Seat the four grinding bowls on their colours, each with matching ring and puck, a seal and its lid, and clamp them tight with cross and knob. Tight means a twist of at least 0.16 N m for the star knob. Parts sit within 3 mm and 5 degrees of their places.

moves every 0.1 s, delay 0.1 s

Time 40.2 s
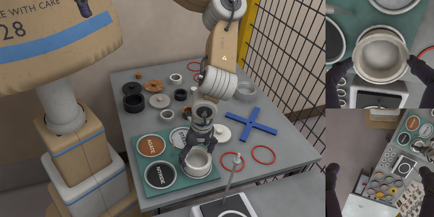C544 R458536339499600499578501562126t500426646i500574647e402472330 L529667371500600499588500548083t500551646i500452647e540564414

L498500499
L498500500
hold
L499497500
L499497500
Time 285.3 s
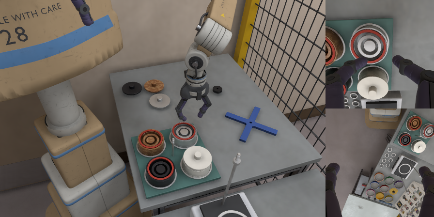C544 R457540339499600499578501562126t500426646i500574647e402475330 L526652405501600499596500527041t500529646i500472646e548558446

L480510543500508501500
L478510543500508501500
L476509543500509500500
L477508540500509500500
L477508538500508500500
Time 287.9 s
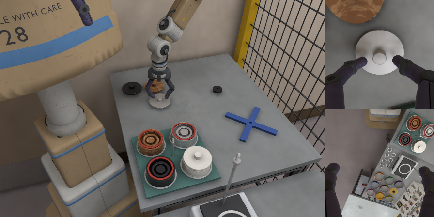C544 R457540339499600499578501562126t500426646i500574647e402476330 L498674455499600499600501494041t500529646i500472646e535561477

L499504501
hold
hold
hold
Lt500494499i500505500
hold
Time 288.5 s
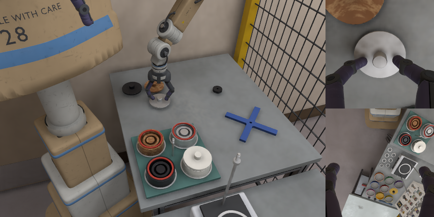C544 R457540339499600499578501562126t500426646i500574647e402476330 L498676455499600500600501494041t500529646i500472646e535563476

Lt500494500
Lt500496500i500505500
Lt500496500i500505500
Lt500495500
Lt500495500i500505500
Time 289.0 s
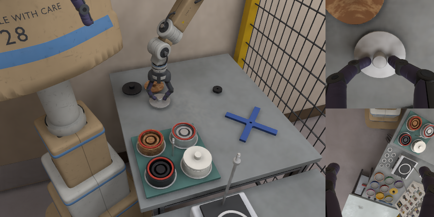C544 R457540339499600499578501562126t500426646i500574647e402476330 L498676455499600500600501494025t500521646i500479646e535563476

Lt500496500i500505500
Lt500501500
Lt500495498i500507497
Lt500488496i500515494
Lt500483493i500521490
hold
Lt500484494i500522491
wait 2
L498496500
L499493500
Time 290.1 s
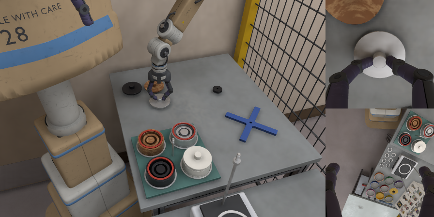C544 R457540339499600499578501562126t500426646i500574647e402476330 L498676455500600500600500494017t500517646i500483646e535563476

L500489500
L500485499
L501481497
L502478494
L505478488
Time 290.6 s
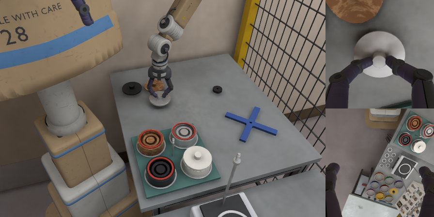C544 R457540339499600499578501562126t500426646i500574647e402476330 L499671455499600500600501494017t500516646i500482647e536559477

L507482483
L509484476
L511485472
L512486469
L512486468
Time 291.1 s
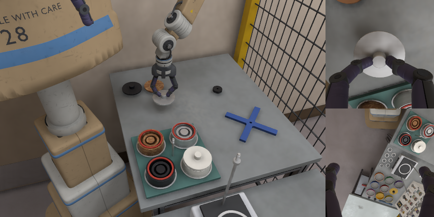C544 R457540339499600499578501562126t500426646i500574647e402476330 L503663445499600499600500494017t500516646i500482647e538555476

L513485466
L514486467
L513489467
L512492467e510507469
L510495469
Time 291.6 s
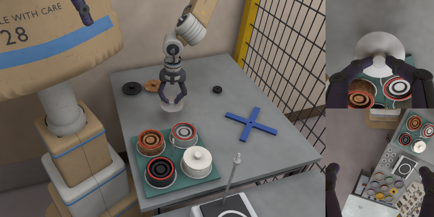C544 R457540339499600499578501562126t500426646i500574647e402476330 L511657428499600499600501494017t500516646i500482647e543558465

L508497471
L508498473
L508498474
L507497477
L506497478
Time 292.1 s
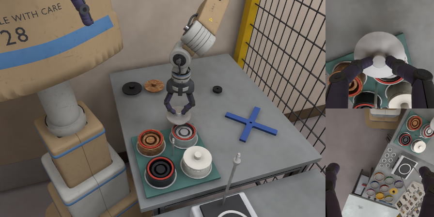C544 R457540339499600499578501562126t500426646i500574647e402475330 L516657413499600500600501494017t500516646i500482647e546561451

L505497480
L505497483500500499500
L504499486
L502502489
L501504494
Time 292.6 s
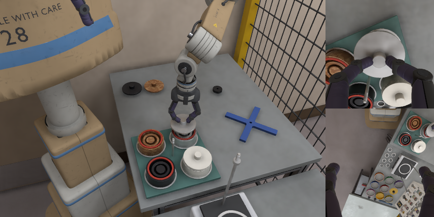C544 R457540339499600499578501562126t500426646i500574647e402475330 L520657403500600500600500494017t500516646i500482647e546563443

L500505497
L499503499
L498501500
hold
hold
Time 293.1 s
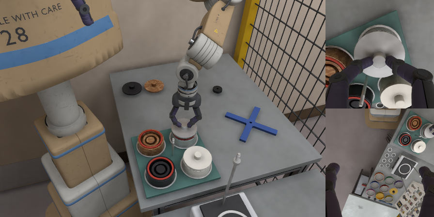C544 R457540339499600499578501562126t500426646i500574647e402475330 L520660401500600500600500494017t500516646i500482647e546565442

hold
L499498499e501497498
L500500499
L500501499
L499501501
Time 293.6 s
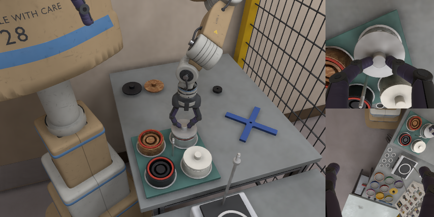C544 R457540339499600499578501562126t500426646i500574647e402475330 L520661401500600500600500494017t500516646i500482647e546565441

hold
L498499500
hold
hold
hold
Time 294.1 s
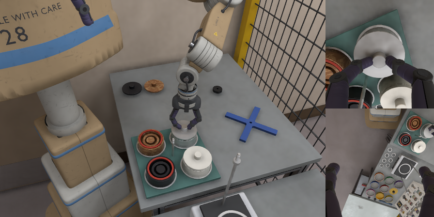C544 R457540339499600499578501562126t500426646i500574647e402475330 L520662401500600500600500494017t500516646i500483647e545565441

L499499500t500489496i500517493
Lt500496499i500506498
Lt500501500i500499500
Lt500503500i500497500
Lt500505500i500495500
Lt500511500i500490500
Lt500509500i500492500
Lt500505500i500496500
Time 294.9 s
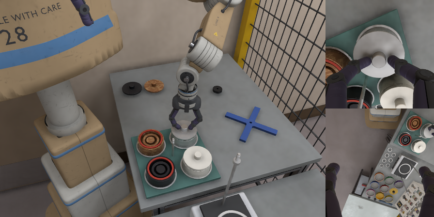C544 R457540339499600499578501562126t500426646i500574647e402475330 L520662401500600500600500494029t500523647i500477647e545565441

L498498501
hold
hold
hold
L499495500t500501500i500499500
L499492500
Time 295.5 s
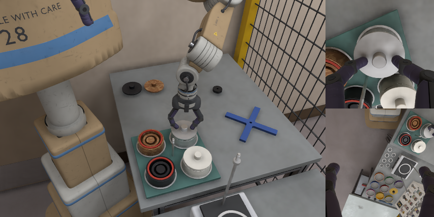C544 R457540339499600499578501562126t500426646i500574647e402475330 L520662401500600500600500494038t500528646i500473647e545565441

L498487502
L496484507500501500500
L492488516500503500500
L488496525500504500500
L485500533500505500500
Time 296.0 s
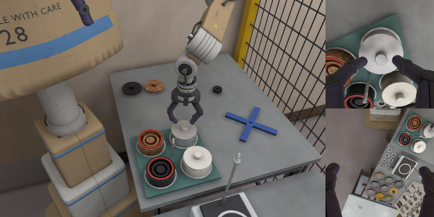C544 R457540339499600499578501562126t500426646i500574647e402475330 L519657404500600499600500492040t500529647i500472647e546563444

L484502537500507500500
L482503541500508500500
L480503544500508500500
L478503547500508500500
L476504548500508500500
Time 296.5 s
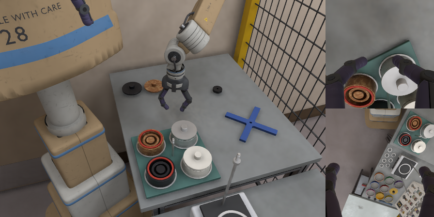C544 R457540339499600499578501562126t500426646i500574647e402475330 L511659424500600499598500480040t500529647i500472647e544561460

L475505545499508500500
L473504543499508500500
L470504540499508500500
L467504537499508500500
L466505535499508500500
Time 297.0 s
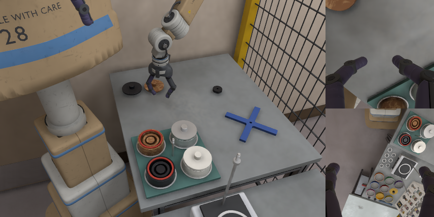C544 R457540339499600499578501562126t500426646i500574647e402475330 L497662447499600500594500466040t500529647i500472647e537556477

L466505534499508500500e485523507
L468504530499507499500
L469503527499506499500
L471503525500505499500
L474504522499505499500
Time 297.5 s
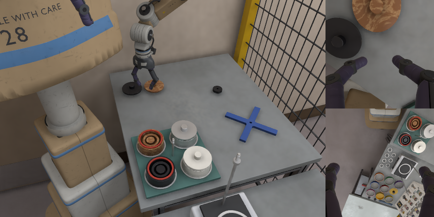C544 R457540339499600499578501562126t500426646i500574647e402476330 L481664464499600500589501454040t500529647i500472647e529567482

L476504520499505499500
L478504518500504499500
L482504515500503500500e484507508
L485505513500503500500
L488506510
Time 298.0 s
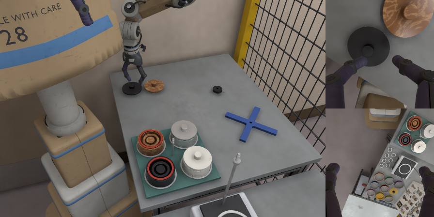C544 R457540339499600499578501562126t500426646i500574647e402476330 L469667475499600499585500448040t500529647i500472647e519575486

L491507506500502500500
L495507503
L497505501
hold
hold
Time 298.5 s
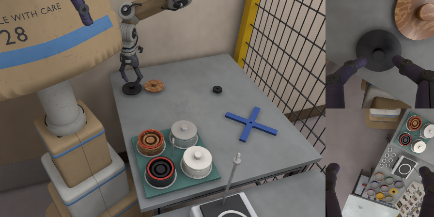C544 R457540339499600499578501562126t500426646i500574647e402476330 L466671478499600499583500445040t500529647i500472647e515577486

hold
L498502500
L498506500
L498508500
L499508499
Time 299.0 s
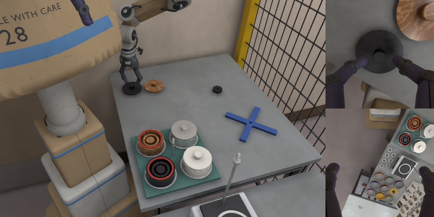C544 R457540339499600499578501562126t500426646i500574647e402476330 L466673478499600499584500445040t500529647i500472647e515578486

L499507499
L498504500
hold
hold
L499499500
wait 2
L499499501
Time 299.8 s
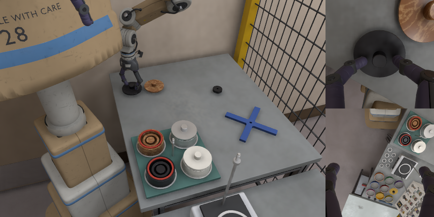C544 R457540339499600499578501562126t500426646i500574647e402476330 L465676478499600499584500445040t500529647i500472647e515580485

L500500501
hold
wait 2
Lt500494500i500506500
hold
Lt500494500
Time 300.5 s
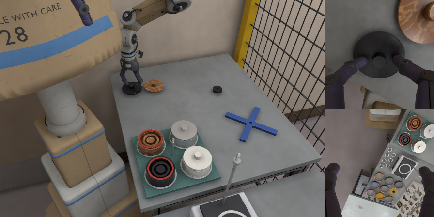C544 R457540339499600499578501562126t500426646i500574647e402476330 L466676478499600499584500445039t500528647i500472647e515580485

Lt500494500i500506500
Lt500494500i500506500
Lt500494500i500506500
Lt500494500i500506500
Lt500496498i500506498
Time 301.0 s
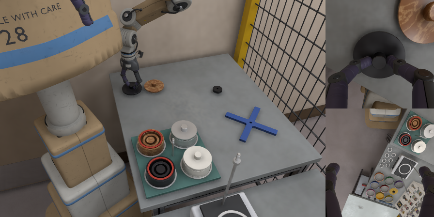C544 R457540339499600499578501562126t500426646i500574647e402476330 L466676478499600499584500445020t500518647i500481647e515580485

Lt500490496i500515494
Lt500484492i500524488
Lt500482492i500526488
Lt500482492i500526488
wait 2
L498496500
L499493500
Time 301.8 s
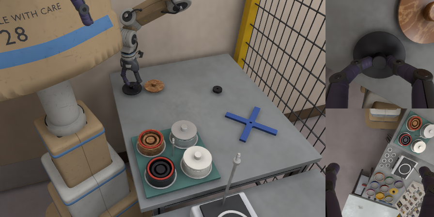C544 R457540339499600499578501562126t500426646i500574647e402476330 L466676478499600499584500445017t500516646i500482646e515580485

L499488500
L500485499
L501481497
L503479494
L507482488
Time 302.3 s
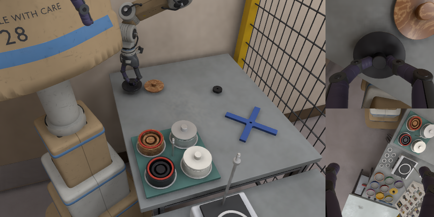C544 R457540339499600499578501562126t500426646i500574647e402476330 L466669477499600499584501445017t500516646i500482646e516577486

L511487481
L515491474
L516494470
L517496467
L519496465
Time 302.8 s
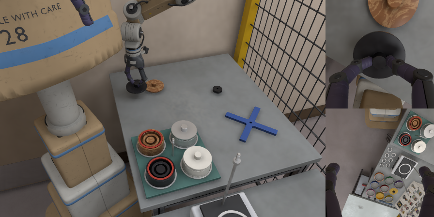C544 R457540339499600499578501562126t500426646i500574647e402476330 L473665465499600499584500445017t500516646i500482646e521573485

L520495464
L520493463
L519493464e526485479
L516494467
L513493469500499501500e526493464
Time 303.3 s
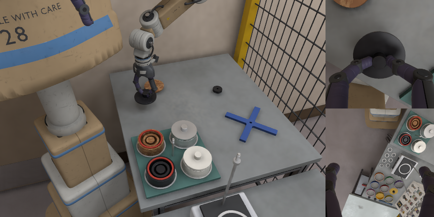C544 R457540339499600499578501562126t500426646i500574647e402476330 L484663446500600499583500445017t500516646i500483646e531568477

L509491470
L507490470e522510433
L505491468
L504491464502501499500
L499491462
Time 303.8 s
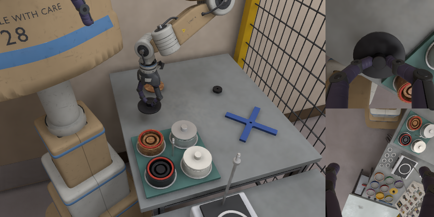C544 R457540339499600499578501562126t500426646i500574647e402476330 L488659428498600497584500445017t500516646i500483646e542570450

L497491461
L495493460e490490433
L494494460
L494496460
L494497460e490483463
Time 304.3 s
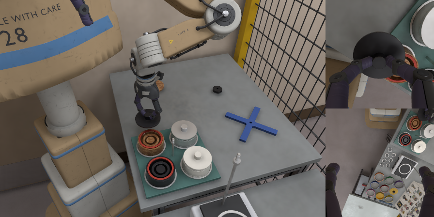C544 R457540339499600499578501562126t500426646i500574647e402476330 L487656407499600499583500445017t500516646i500483646e539570413

L496498460
L498497460e492484475
L501498462
L505498463
L509498467
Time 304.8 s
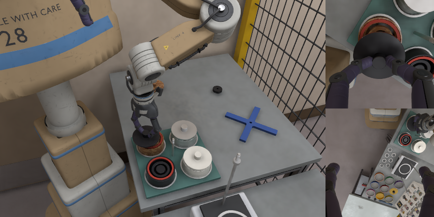C544 R457540339499600499578501562126t500426646i500574647e402476331 L487656387499600500583501445017t500516646i500483646e534563399

L512498470
L512498472
L512499475
L511499478
L510499481
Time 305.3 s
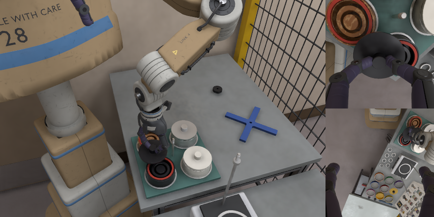C544 R457540339499600499578501562126t500426646i500574647e402476331 L493656372499600500583501445017t500516646i500483646e534559396

L509499482
L507499485
L506502488
L504505492
L502506496
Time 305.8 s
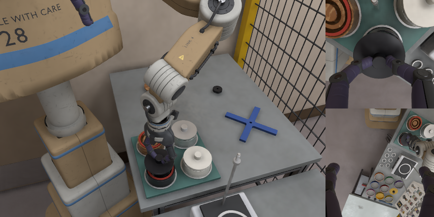C544 R457540339499600499578501562126t500426646i500574647e402476331 L498657364499600500583501445017t500516646i500483646e533558394

L500505499
L499504501
L499502501
hold
hold
